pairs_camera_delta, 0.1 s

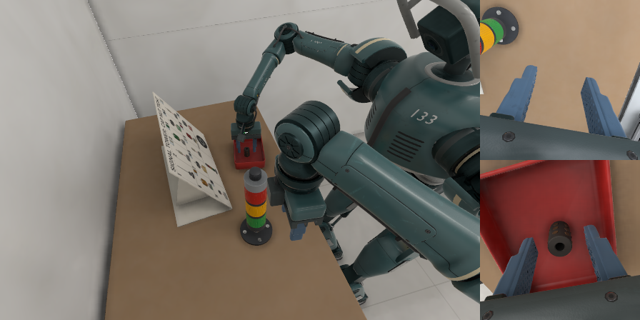R 27 -44 1025, 5 69 72, -100 6 1, 50. L 94 109 462, 6 69 72, 13 71 -69, 48. Base. Camera 757, -5 -68 -73

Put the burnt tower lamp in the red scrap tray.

R: position x=-2 y=-19 z=-20 rotation rx=+0.1 ry=+0.1 rz=+0.0 | L: rotation rx=+0.0 ry=+0.0 rz=-0.1 | base forward=+0 left=+0 turn_left=+0.0
